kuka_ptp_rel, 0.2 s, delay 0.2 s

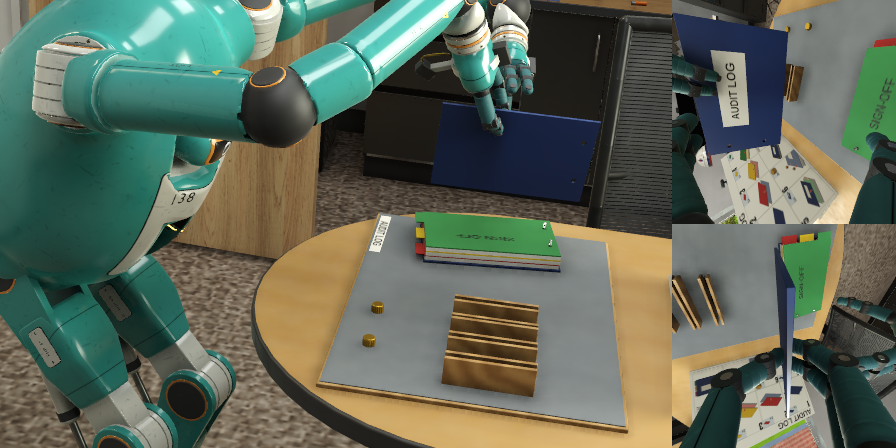R joints 119 38 -54 82 89 -82 -35, 578 82 1022, 22 45 -86, -32 87 38, 0, tips 0 -6 144, 12 9 146, -12 9 146. L joints 97 96 -65 103 -40 48 128, 562 222 975, 31 -74 -60, -24 55 -80, 126, tips 0 93 134, 12 -92 135, -12 -92 135. Torso joints 366. Base. Camera 971 -1397 1521, -36 84 -40, 91 42 6

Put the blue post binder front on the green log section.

R: PTP_REL {A1 -0.89, A2 -1.64, A3 0.55, A4 -0.42, A5 -0.11, A6 1.87, A7 0.21}
L: PTP_REL {A1 0.04, A2 0.19, A3 0.02, A4 0.32, A5 0.11, A6 -0.44, A7 0.19}
